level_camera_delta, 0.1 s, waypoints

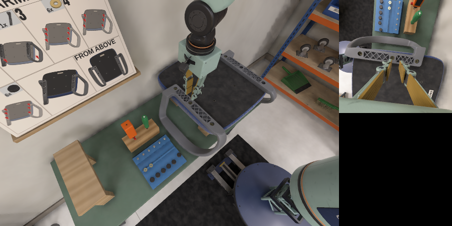R 94 560 431, 1 100 1, -62 -1 78, 28. Base. Camera 841, -1 87 50, 100 1 0

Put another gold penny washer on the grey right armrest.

R440510420498500501500 B500500500
